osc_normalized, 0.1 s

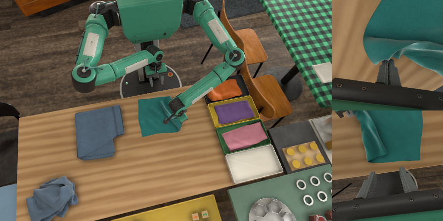R 382 -34 164, 25 0 -97, 0 -100 0, 50. L 580 61 49, -6 19 -98, -95 -30 0, 2. Base. Camera 1044 -190 1293, -39 13 -91, 25 97 3

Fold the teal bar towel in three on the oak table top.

[0.000, 0.000, 0.000, 0.000, 0.000, 0.000, 0.10, -0.005, -0.008, 0.031, -0.013, -0.007, -0.022, 0.94, 0.000, 0.000, 0.000]
